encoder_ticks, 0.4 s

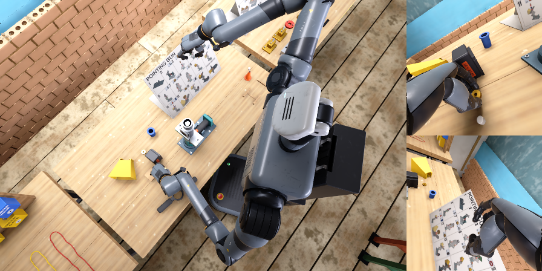R joints 40 121 -60 135 89 -23 17, 469 -370 334, 0 0 -100, 94 34 1, 16, tips 17 24 108, 26 68 109, 6 44 75, -13 40 66. L joints 0 30 -41 98 15 -42 29, 478 110 19, -6 -16 -98, -95 32 0, 17, tips 17 -30 124, 25 -65 124, 6 -63 125, -13 -40 67. Torso joints 749. Base. Camera 229 252 1302, 8 -28 -96, -96 -28 0
2503,3429,1364,3579,3059,1785,2241,16,17,24,108,26,68,109,6,44,75,-13,40,66,2053,2384,1585,3164,2215,1575,2380,17,17,-30,124,25,-65,124,6,-63,125,-13,-40,67,749,0,0,2048

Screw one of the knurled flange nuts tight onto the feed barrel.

2503,3429,1364,3579,3059,1784,2241,16,17,23,108,26,68,109,6,44,75,-13,40,66,2053,2384,1585,3163,2216,1575,2380,1,18,-41,121,25,-62,124,6,-58,123,-13,-40,64,749,0,0,2048
